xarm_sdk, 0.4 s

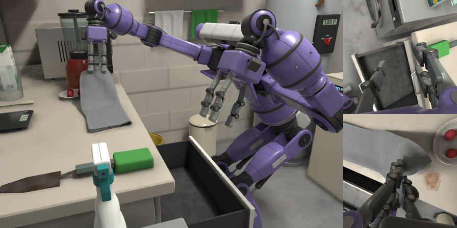R 755 -97 1072, 10 27 -96, 9 -96 -26, 2. L 484 522 1048, 45 13 -88, 89 -3 45, 56. Camera 806 1123 1327, -28 -88 -38, -95 30 -2
right.set_servo_cartesian([754.8, -97.4, 1071.6, -164.9, -7.2, 3.7])
right.set_gripper_position(13)
left.set_servo_cartesian([484.4, 522.1, 1047.8, 153.2, -7.7, 91.8])
left.set_gripper_position(374)

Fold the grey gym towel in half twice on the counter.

right.set_servo_cartesian([756.2, -140.2, 1146.7, -158.6, -13.3, 3.3])
right.set_gripper_position(0)
left.set_servo_cartesian([484.8, 521.8, 1047.8, 153.2, -7.7, 91.8])
